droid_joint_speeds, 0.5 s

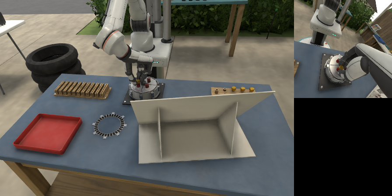R joints -4 34 79 -25 124 167, 552 85 105, -1 -1 -100, -88 48 1, 14, tips 21 49 176, 34 85 178, 9 83 179, -14 61 80, -31 59 72. Torso joints 475. Base. Camera 1304 315 636, -75 -19 -64, -19 98 -7

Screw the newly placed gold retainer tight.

[-0.14, 0.05, -0.12, -0.49, 0.31, -0.66, 0.88, -0.001, 0.000, 0.000, -0.002, 0.003, -0.001, 0.000, 0.002, 0.000, 0.000, 0.000, 0.000, 0.000, 0.000, 0.000, 0.000, 0.000, 0.000, 0.000]
